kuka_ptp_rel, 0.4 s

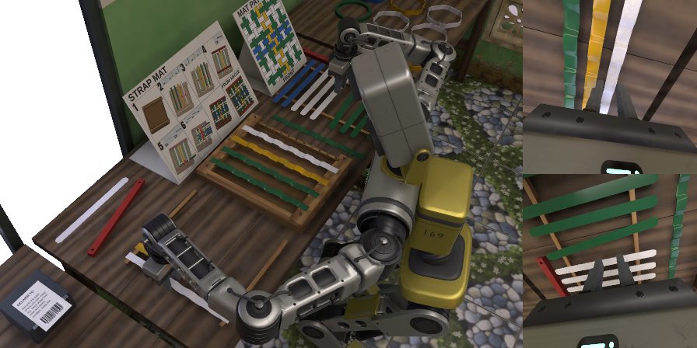R joints 95 102 -76 120 -81 107 -145, 274 -442 87, 0 0 -100, 26 97 0, 25. L joints 96 54 -93 81 93 -92 13, 506 335 29, 0 0 -100, 26 97 0, 24. Torso joints 236. Base. Camera 83 900 1206, 21 -62 -76, -95 -32 0

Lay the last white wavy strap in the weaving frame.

L: PTP_REL {A1 -0.37, A2 0.03, A3 -0.04, A4 0.07, A5 -0.17, A6 0.37, A7 0.03}
